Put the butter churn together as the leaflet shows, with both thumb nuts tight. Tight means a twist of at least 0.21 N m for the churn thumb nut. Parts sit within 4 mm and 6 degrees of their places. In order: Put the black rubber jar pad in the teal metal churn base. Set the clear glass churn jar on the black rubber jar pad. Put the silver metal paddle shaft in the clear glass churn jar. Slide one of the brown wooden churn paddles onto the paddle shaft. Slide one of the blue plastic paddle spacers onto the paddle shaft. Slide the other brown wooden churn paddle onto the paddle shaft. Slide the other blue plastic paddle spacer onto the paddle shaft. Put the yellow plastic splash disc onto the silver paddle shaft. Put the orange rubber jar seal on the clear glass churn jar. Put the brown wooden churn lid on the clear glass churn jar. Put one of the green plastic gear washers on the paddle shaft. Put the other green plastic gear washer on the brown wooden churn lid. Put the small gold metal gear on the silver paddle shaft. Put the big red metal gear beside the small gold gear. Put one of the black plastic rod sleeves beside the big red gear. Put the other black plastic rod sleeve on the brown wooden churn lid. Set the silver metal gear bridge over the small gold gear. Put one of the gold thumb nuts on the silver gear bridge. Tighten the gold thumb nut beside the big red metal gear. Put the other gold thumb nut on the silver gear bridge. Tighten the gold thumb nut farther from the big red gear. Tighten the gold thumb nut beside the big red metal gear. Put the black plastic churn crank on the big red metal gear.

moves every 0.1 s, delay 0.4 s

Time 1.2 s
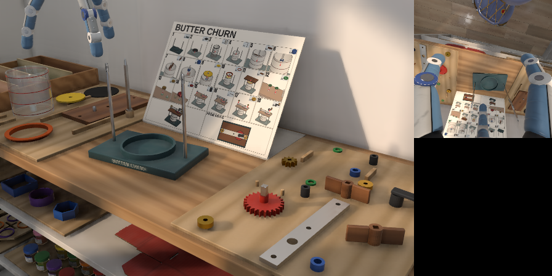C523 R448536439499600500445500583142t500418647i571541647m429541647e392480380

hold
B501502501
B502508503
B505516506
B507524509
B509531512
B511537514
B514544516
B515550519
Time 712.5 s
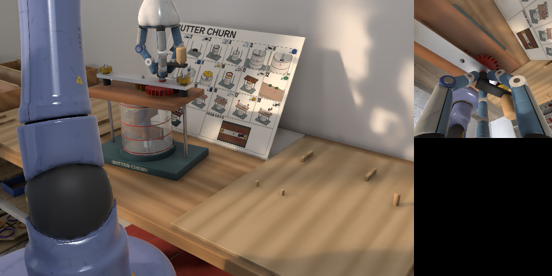C523 R475563494501600498593498464020t500483646i515509646m483510646e446502420

R500501499
R500502499
hold
hold
R500500500
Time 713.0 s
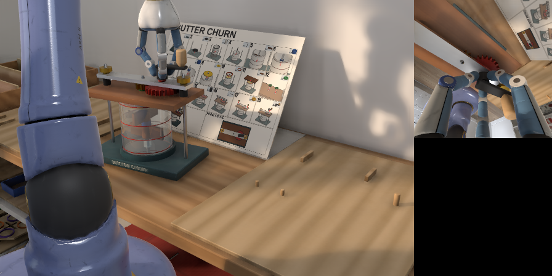C523 R475564494501600497593498464020t500483646i515509646m483510646e445502420

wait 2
R501501500
R501502500
hold
Rt501509496i492492496m507494496
Rt501510495i491491495m509493495
Rt501511495i490491494m510492494
Rt501511495
R500502500t501511495
Rt501511495m509493495
R500502500
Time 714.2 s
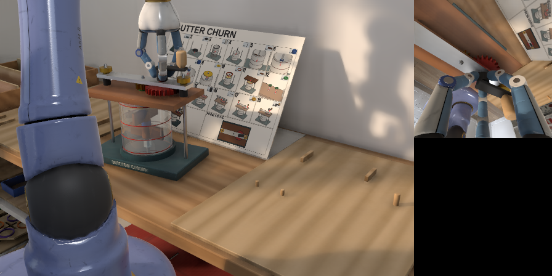C523 R475565494501600498593498464019t500483646i515508646m483509646e445501420

hold
hold
R500504500
R500505500
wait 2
R500502500t500505498i495496498m505497498
R500500500t500499500i500500501m501500500
R500500500i501500500m499500500
Rt500499500i501500500m499500500
Rt500498500i502501499m498501500
Rt500497500m498501500
Rt500490500i508505500m491505500
Rm492505501
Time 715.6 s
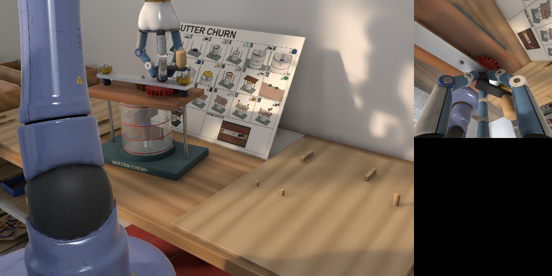C523 R475565494501600498593498464022t500482646i516509646m483510646e445501420

Rm495503501
hold
hold
R500499500t500498500i502501500m499501500
R500495500
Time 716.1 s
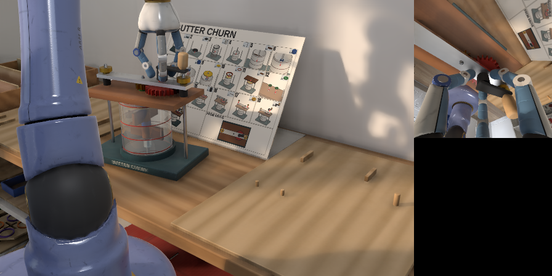C523 R475565494501600497593498464033t500476646i520512646m478513646e445502420

R500491500t500497500i503502500m498501500
R500486500t500496500i504502500m497502500
R499483500t500497500i503502500
R498479500t500493500i506504500m494504500
R498477500501500500500t500497500i502501500m497501500
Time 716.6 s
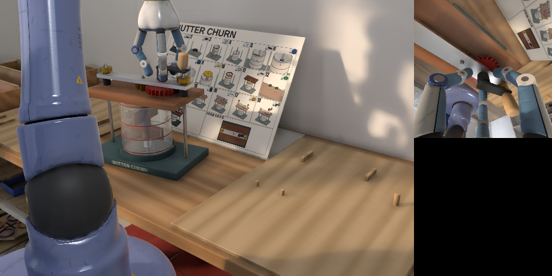C523 R475564494501600498593498464044t500470646i526515646m474515647e445501420

R498475498502499501500t500493500i506503500m494503500
R498474496t500498500i502501500m498501500
R498475490501499500500t500493500i507504500m494504500
R498479484501498500500t500498500i502502500m498501500
R497482477t500493500i507504500m493504500
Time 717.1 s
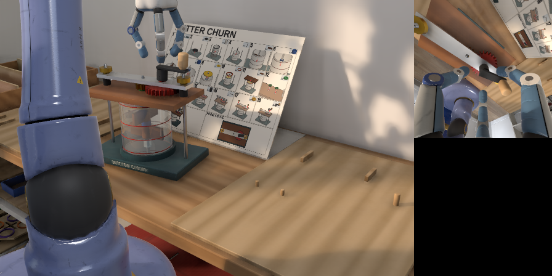C523 R474554494501600498593498464057t500463647i531518646m469518647e446501420

R498485472500498500500t500498500i502501500m498501500
R498486470t500493500i507503500m493504500
R498486469499498500500t500498500i502501500m498501500
R498486471t500493500i506504500m494504500
R498487472499498500500t500498500i502501500m498501500
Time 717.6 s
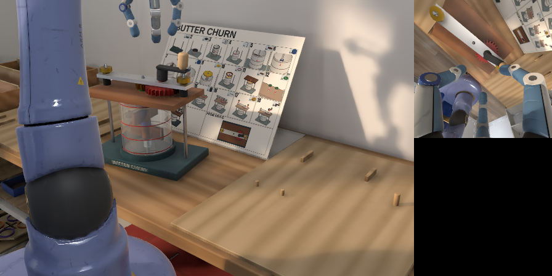C523 R472541486501600501594500466071t500456647i538522646m462522647e448498412

R498488475t500493500i506504500m494504500
R498489478t500498500i502501500m498501500
R499491481499499500500t500493500i506504500m494504500
R499493484t500498500i502501500m498501500
R499495489t500493500i507504500m493504500
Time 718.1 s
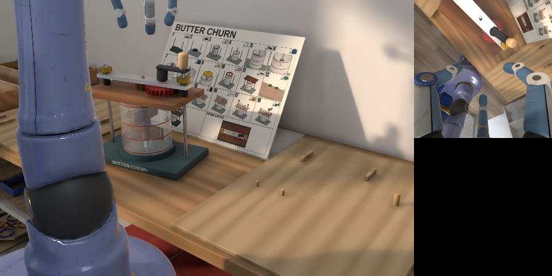C523 R471534471501600501595499470083t500450647i543525646m457525647e454493394

R499496493500499500500t500489500i510505500m490505500
R499498496t500484500i514508500m486508500
R500499498t500484500i515509500m485509499
Rt500484500i515509500m485509499
hold
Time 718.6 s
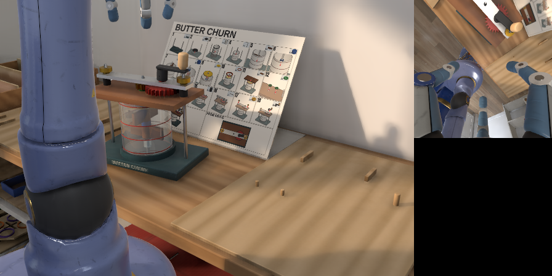C523 R470530462501600501596499471095t500444647i548528646m452528647e459492385

Rt500494500
Rt500498500
hold
hold
hold
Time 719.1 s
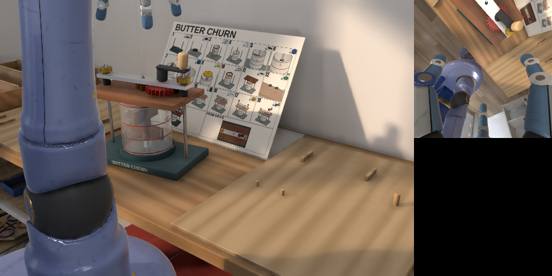C523 R470529461501600501596499472142t500419647i571541647m430541646e459492384

hold
hold
hold
hold
hold
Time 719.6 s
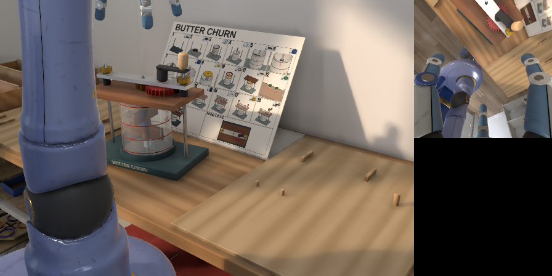C523 R470529461501600501596499472142t500418647i571541647m429541646e459492384

hold
hold
hold
hold
hold
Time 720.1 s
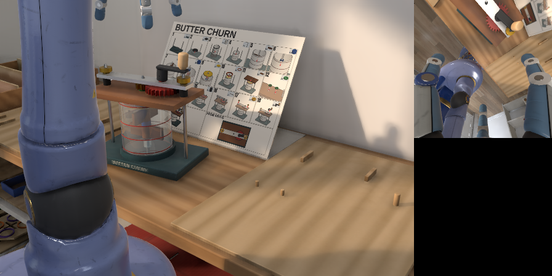C523 R470529461501600501596499472142t500418647i571541647m429541646e459492384

done
